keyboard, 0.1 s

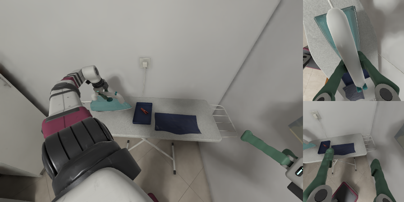R 299 289 126, 8 55 83, 90 31 -30, 100. L -307 527 580, 6 98 20, 6 -20 98, 16. Camera 1565, 0 71 71, 100 0 0

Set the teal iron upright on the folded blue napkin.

L> x16
